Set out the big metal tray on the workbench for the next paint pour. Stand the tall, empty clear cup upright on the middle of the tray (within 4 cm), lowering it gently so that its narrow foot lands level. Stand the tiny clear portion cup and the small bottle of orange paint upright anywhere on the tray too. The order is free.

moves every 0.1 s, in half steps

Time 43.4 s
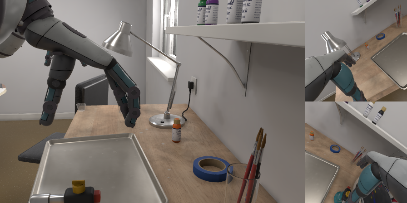C514 R471536362500600500599500515119t521486652i530630654m506630655e461506245 L411531514499600500401499485119t521514652i530370654m506370654e305555502

hold
L499508509500496500500t500497501i500503501m500504500
L497520527500490500500t500493501i500507501m500507500
L493536550500486500500t500490501i500510501m500510500
L491552571500482500500t500490500i500510500m500510500
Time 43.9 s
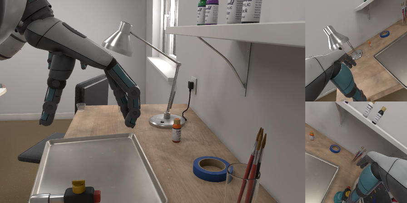C514 R472536362500600500599500515119t521486652i530630654m506630655e461506245 L410536521499600499402499478104t522504653i530380655m506379654e302555501

L489562584500480500500t500490500i500509500m500511500
L489566589501478498500t500490500i500509500m500511500e462502484
L488566590501478498500t500494500i500509500m500505500
L488566590503476499500t500495500i500503500m500505500
L488564590503474499500t499500500i500499500m500501500
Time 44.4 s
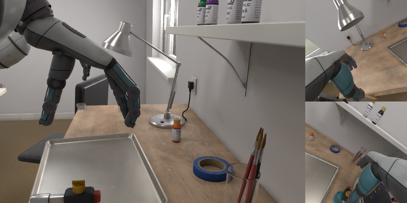C514 R471536362500600500599500515119t521486652i530630654m506630655e461506245 L408553543499600499409499459081t522493653i530392655m506391654e295557498

L489566591503474499500t500493500i500503500m500503500e480498491
L489568591501474498500t500499500i500501500
L488568590501476498500t500498500
L489568589503476499500t500489500i500506500m500505500
L489568589503476499500t500499500i500501500m500501500
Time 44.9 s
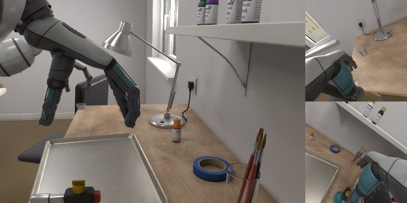C514 R471536362500600500599500515119t521486652i530630654m506630655e461506245 L405570566499600499419499441069t521485653i530396655m506395654e293557497

L490568583503476499500t500503500e500496500
L490566575503478499500t500506500
L494558556503482499500
L495548535503484499500
L499530519503488499500
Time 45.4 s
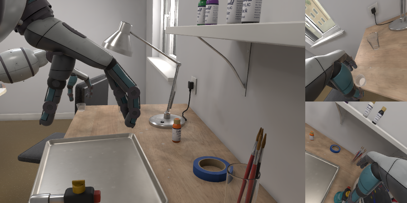C514 R472536362500600500599500515119t521486652i530630654m506630655e461505245 L403585581500600499431499428076t521490653i530394655m506394654e294557498

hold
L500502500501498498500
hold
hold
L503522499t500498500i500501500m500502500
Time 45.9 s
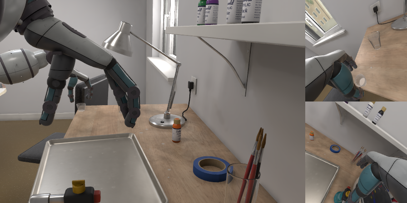C514 R471536362500600500599500515119t521486652i530630654m506630655e461505245 L403586581500600500432500427076t521490653i530394655m506394654e294557498

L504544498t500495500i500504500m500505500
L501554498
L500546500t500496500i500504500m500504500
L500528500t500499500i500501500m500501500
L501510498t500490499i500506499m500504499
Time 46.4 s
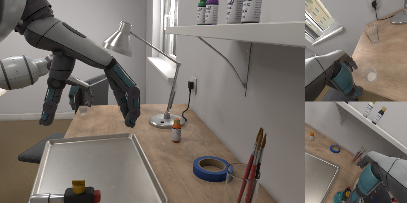C514 R471536362500600500599500515119t521486652i530630654m506630655e461505245 L403596581500600500432500427065t522485653i530399655m506400654e292558497

Lt500499500i500502500m500501500
Lt500494500i500505500m500502500
Lt500504500i500499500m500499500
L500490500t500505500i500496500m500497500
L500472500t500507500m500496500
L506458492t500504500i500497500e503494502
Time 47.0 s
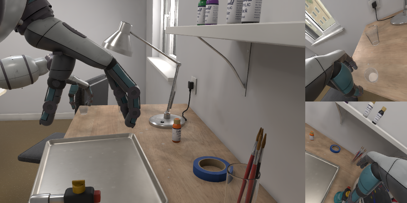C514 R471536362500600500599500515119t521486652i530630654m506630655e461505245 L403595581500600500432500427064t521484653i530400655m506400654e292558497

L513456477502500501500e504488501
L522466460i500499500
L528486444
L532502445
L522532457
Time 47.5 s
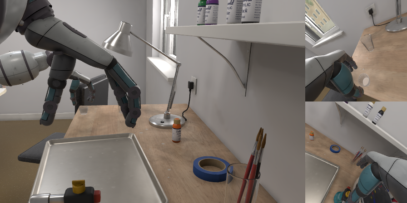C514 R472536362500600500599500515119t521486652i530630654m506630655e461506245 L409587571500600501432501427069t521487653i530397655m506398654e292557497

L512544475
L506544487
L502532497
L500516500
hold
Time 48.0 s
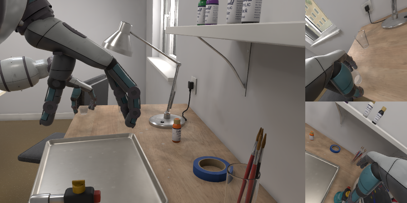C514 R472536362500600500599500515119t521486652i530630654m506630655e461506245 L410596567500600501432500427069t521487653i530397655m506398654e291558496

hold
Lt500498500i500502500m500501500
Lt500495500i500505500m500505500
Lt500495500
Lt500495500i500505500m500505500
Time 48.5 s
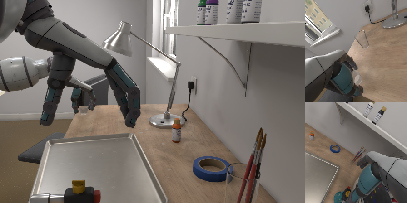C514 R472536362500600500599500515119t521486652i530630654m506630655e461506245 L410596567500600501432500427060t521482653i530402655m506402654e291558496

Lt500496500i500505500m500505500
Lt500496500i500505500m500505500
Lt500496500i500505500m500504500
Lt500496500i500506500m500504500
Lt500496500i500506500m500504500
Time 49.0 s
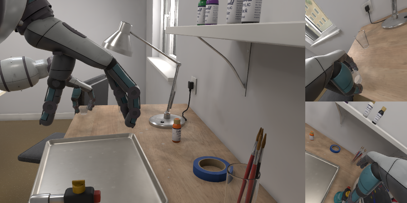C514 R472536362500600500599500515119t521486652i530630654m506630655e461506245 L410596567500600501432500427046t522476653i530411655m506409654e291558496

Lt500496500i500506500m500504500
Lt500496500i500506500m500504500
Lt500496500i500506500m500504500
Lt500496500i500506500m500504500
Lt500501500i500500499m500504501
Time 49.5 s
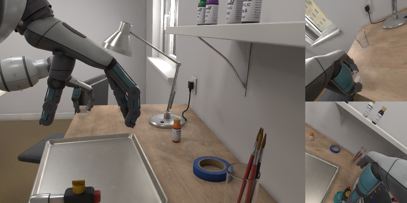C514 R471536362500600500599500515119t521486652i530630654m506630655e461506245 L410596567500600501432500427036t522473654i530418655m506415654e291558496

Lt500498499i500503499m499500500
Lt500494499i500505499m500500499
Lt500489498i500507499m500501499
Lt501489498i500507498m500502499
L500498500
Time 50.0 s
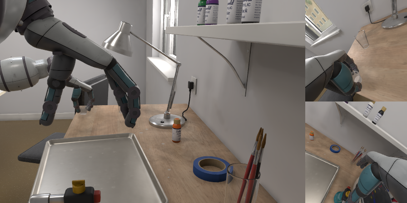C514 R471536362500600500599500515119t521486652i530630654m506630655e461506245 L410596567500600501432500427034t521472653i530419655m506415654e291558496

L500484500i500507498m500503499
L500470500
L502462497
L502464494
L502476494
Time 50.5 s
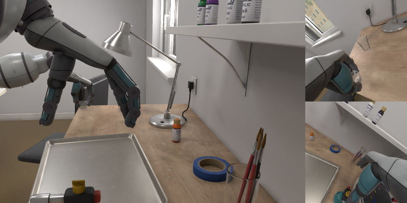C514 R472536362500600500599500515119t521486652i530630654m506630655e461506245 L411588567500600501432501427034t521471653i530419654m506416654e292558497

L501490498
hold
hold
hold
L509494480500502500500
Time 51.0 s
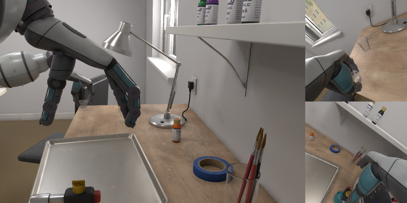C514 R472536362500600500599500515119t521486652i530630654m506630655e461506245 L411588566500600501432500427034t521471653i530419654m506416654e292558497

L521488458500504500500
L535484430500508500500e500494500
L544488414500508500500e502492501
L549492403500510500500e509492504
L548496400497510501500
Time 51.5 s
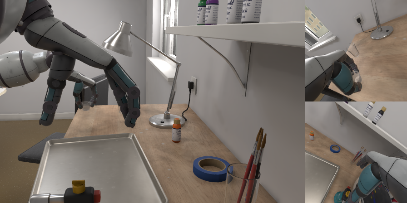C514 R471536362500600500599500515119t521486652i530630654m506630655e461506246 L420585546500600501427501432034t521471653i530419654m506416654e293557497

L549500398497512501500
L551500399498512499500
L549500398500512500500e522492510
L549500398497512501500
L551500399497512501500
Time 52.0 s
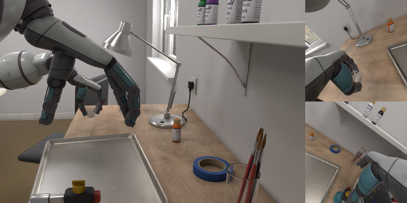C514 R471535362500600500599500515119t521486652i530630654m506630655e461506245 L431585523500600501421501439034t521471653i530419654m506416654e298557500

L550502401497512501500
L550500401500512500500t502491499
L548500400500512500500
L549500398498512499500e555488515
L551500399497512501500e558486517
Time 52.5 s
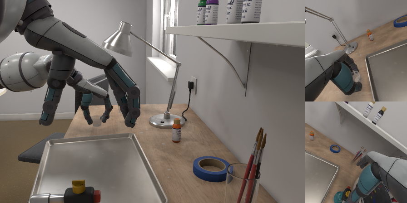C514 R471536362500600500599500515119t521486652i530630654m506630655e461506245 L445585495500600501415500448034t522471653i530419654m506416654e310556504

L550504401497512501500e564486516
L547510404500510500500
L540522419500508500500
L532532435498508499500
L518538462498508499500
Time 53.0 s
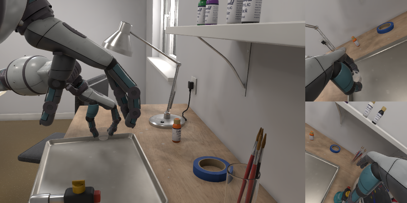C514 R472536362500600500599500515119t521486652i530630654m506630655e461506245 L455590474500600500411500455034t522471653i530419654m506416654e325553507

L508538481
L501530496
L500518500
L500510500
hold
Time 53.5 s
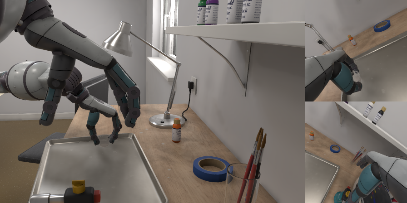C514 R471536362500600500599500515119t521486652i530630654m506630655e461506245 L456596473500600500410500456033t522471653i530419654m506416654e325554507

hold
Lt501493499i499505499m500502500
Lt500498500i500502500m500501500
Lt500501500i500499500m500499500
hold
Lt500501500i500499500m500499500
Li500499500m500499500
Lt500503500i500497500m500497500
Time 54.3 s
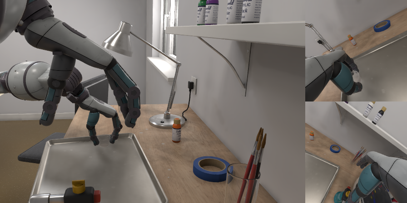C514 R471536362500600500599500515119t521486652i530630654m506630655e461506245 L455596473500600500410500456037t522473653i530417655m506414654e325554507

Lt500506500i500491500m500493500
Lt500509500i500488500m500490500
Lt500506500i500490500
Lt500502500
hold
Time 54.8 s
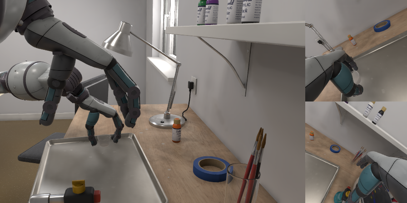C514 R471536362500600500599500515119t521486652i530630654m506630655e461506245 L455596473500600500410500456057t522481653i530404655m505404654e325554507

L500496500
L500482500t500503500i500496500m500496500
L499464504t500507500i500493500m500493500
L495444518497498498500t500510500i500490500m500490500
L489432541496494495500t500511500i500490500m500489500
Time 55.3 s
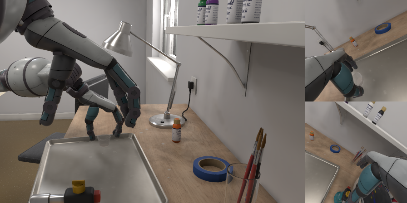C514 R472536362500600500599500515119t521486652i530630654m506630655e461506245 L455589474501600499410501456070t522487653i530397655m505397654e325553507

L479442570491488492500t500511500i500489500m500489500
L474462593489484488500t500510500i500491500m500491500
L470482605487480484500
L471494608485478483500
L470498610485478483500
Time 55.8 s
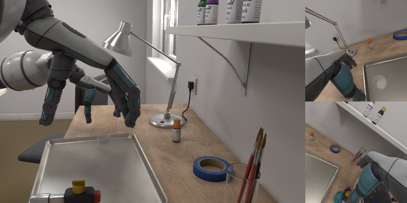C514 R471536362500600500599500515119t521486652i530630654m506630655e461506245 L450580496512599490418505443096t522501653i530384655m505384654e310557504

L468498609485476480500e436516481
L468498609486474478500e438512478
L468498609484474477500
L469498607483474479500
L469500607483474479500
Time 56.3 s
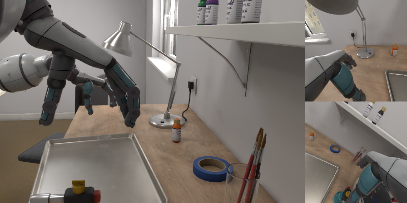C514 R471536362500600500599500515119t521486652i530630654m506630655e461506245 L443579523532593481433508426096t522501653i530384655m505384654e297562499

L469500607483472479500e467514485
L469500607483472479500e473512487
L468500606483474479500e481514489
L470500605486476478500e486510493
L470502605486476481500
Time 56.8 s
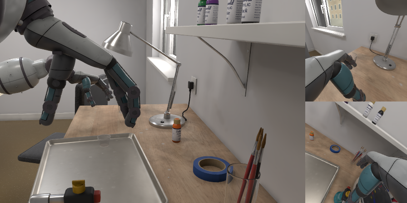C514 R471536362500600500599500515119t521486652i530630654m506630655e461506245 L436579550553581476453505412096t522501653i530384655m505384654e291565496

L471502604487476484500
L477498605488478482500
L480502605488482485500e520502509
L495504598491486489500e533494515
L512506583496490492500e542484521
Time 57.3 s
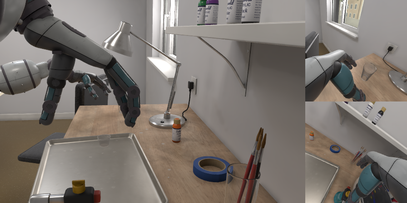C514 R471535362500600500599500515119t521486652i530630654m506630655e461505245 L432578577567571477468500405096t522501653i530384655m505384654e295566498

L526510551
L533508522
L525502502
hold
L501500498
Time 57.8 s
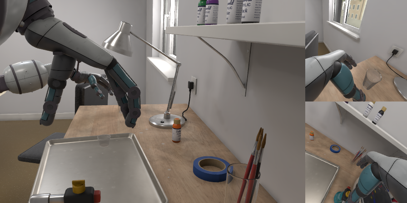C514 R472536362500600500599500515119t521486652i530630654m506630655e461506246 L437580584569570478470500405096t522501653i530384655m505384654e301564501

L503500499500498500500
L503500499
hold
hold
L513502494t500497500i500503500m500504500
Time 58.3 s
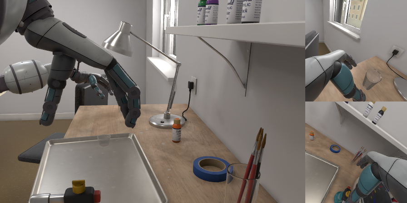C514 R471536362500600500599500515119t521486652i530630654m506630655e461507246 L437580583569570479471500404096t522501653i530384655m505384654e301564501

L530506491t500496500i500505500m500505500
L553508485t500496500
L562510484t500498500i500501500m500501500
L567510480t500495500i500503500m500502500
L560508482t500501500i499500500m501500500
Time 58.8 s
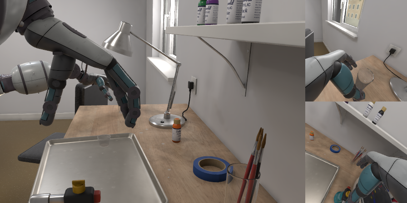C514 R472536362500600500599500515119t521486652i530630654m506630655e461506246 L449582580569570479471500404086t522496653i530389655m505389654e308562503

L549506485t499500500e528482509
L533504491i500499500m500499500
L518502495
L506502499
hold
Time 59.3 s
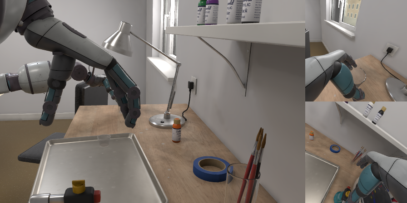C514 R472536362500600500599500515119t521486652i530630654m506630655e461506245 L457583578569570479471500404086t521496653i530389655m506389654e313560504

hold
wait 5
Lt500498500i500503500m500504500
Lt500496500i500505500m500505500
Lm500505500
Lt500496500i500505500m500505500
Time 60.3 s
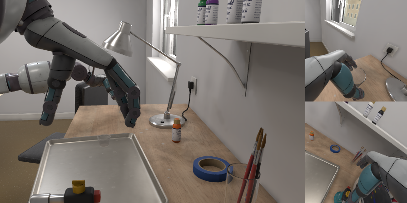C514 R472536362500600500599500515119t521486652i530630654m506630655e461506245 L457583578569570479471500404078t521492653i530394655m506394654e313560504

Lt500496500i500505500m500505500
Li500505500m500505500
Lt500496500i500505500m500505500
Lt500496500i500505500m500505500
Lt500496500i500505500m500505500
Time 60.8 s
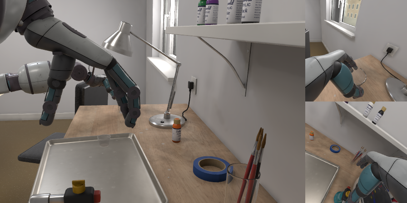C514 R472536362500600500599500515119t521486652i530630654m506630655e461506245 L457583578569570479471500404064t521486653i530402655m506402654e313560504

Lt500496500i500505500m500505500
Lt500496500i500505500m500505500
Lt500496500i500505500m500505500
Lt500501500i500500499m500505500
Lt500498500i500501500m500499500
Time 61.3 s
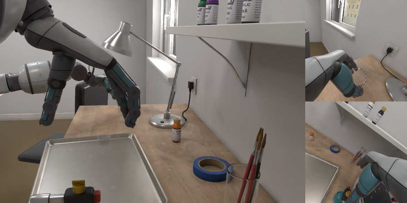C514 R472536362500600500599500515119t521486652i530630654m506630655e461506245 L457583578569570479471500404057t521485654i530406654m506409655e313560504

Lt500494500i500503500m500499500
Lt501490499i500506499m500501499
L499492502t501490499i500507499m500503499
L499478502t501490499i500508499m500504499
L499464497
L500460493t500491499
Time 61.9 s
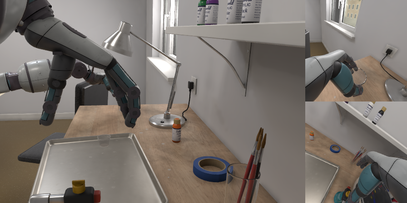C514 R472536362500600500599500515119t521486652i530630654m506630655e461506245 L457579578569569479471500404053t521482653i530408654m506408654e313560504

L500468493
L499482497
L500496500
hold
hold
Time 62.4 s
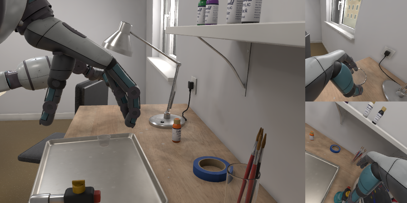C514 R472536362500600500599500515119t521486652i530630654m506630655e461506245 L457575577569570479471500404053t521481653i530408654m506408654e314559505

hold
hold
hold
L501502498
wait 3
L498474496500506500500
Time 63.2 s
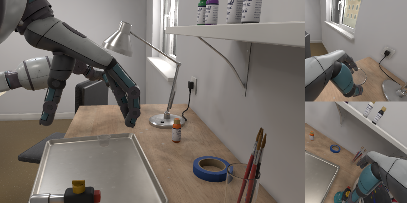C514 R472536362500600500599500515119t521486652i530630654m506630655e461506245 L457575576569570479471500404053t521481653i530408654m506408654e314560505

L496450488500512500500
L490426464500516500500
L484424438500516500500
L474444413502518501500
L468474397500520500500e446518483
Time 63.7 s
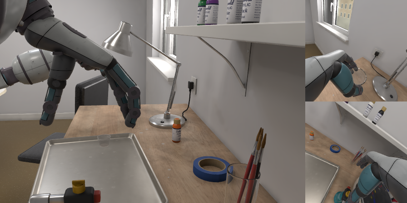C514 R472536362500600500599500515119t521486652i530630654m506630655e461506245 L454560565566570471460500408053t521481653i530408654m506408654e311561504

L464494389500522500500e441520480
L462500388500522500500e442522478
L465500387500524500500e450526478
L466502386497524501500e456522480
L472500385497526501500e460524480
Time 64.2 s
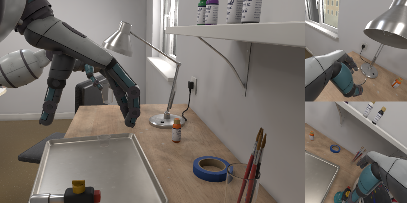C514 R471535362500600500599500515119t521486652i530630654m506630655e461506245 L444559536560570461444501417053t521481653i530408654m506408654e297567498

L475504382497526501500e466522482
L483500382497526501500e476516486
L488502381499526502500e481510489
L495502381499528502500e492510494
L503502381497528501500t502491499e497506498
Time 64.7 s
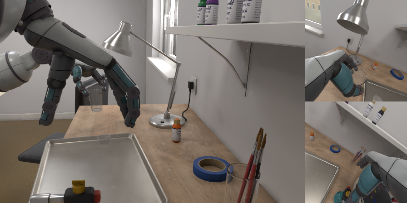C514 R471536362500600500599500515119t521486652i530630654m506630655e461506245 L440559506550570449428501431053t521481653i530408654m506408654e290571495

L510502381497526501500e503498502
L515502380499526502500
L523500380499526502500
L529500382497526501500
L535500384498526499500
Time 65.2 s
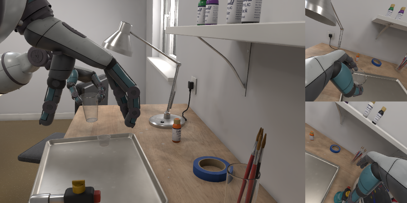C514 R471536362500600500599500515119t521486652i530630654m506630655e461506245 L443559476537570439414500448053t522481653i530408655m506409654e295570497

L538502386498524499500e548476522
L539502384500522500500e554466524
L538504386499522502500e558466525
L537516388498522499500e558472522
L535536398498520499500e551472517
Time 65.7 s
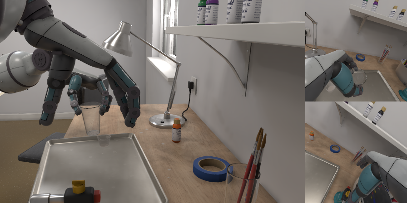C514 R471536362500600500599500515119t521486652i530630654m506630655e461506245 L452560446524570433406500467053t522481653i530408655m506409654e308563503

L528562422498518499500e538480511
L518578447498516499500
L511580473498514499500
L505566489500512500500t500491499m500502500
L504546498500508500500
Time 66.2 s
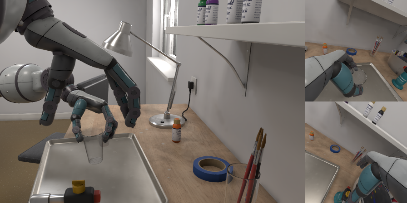C514 R472536362500600500599500515119t521486652i530630654m506630655e461506245 L456577433514570430402500480053t522481653i530408655m506409654e315560505

L503530499
L500518500
L497512501
L499506502
hold
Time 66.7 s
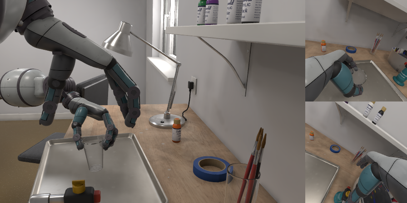C514 R471536362500600500599500515119t521486652i530630654m506630655e461506245 L456582433513570430402501482053t522481653i530408655m506408654e314560505

hold
hold
Lt500496500i500504500m500501500
Lt499500500i500501500m500500501
Lt500501500i500499500m500499500
hold
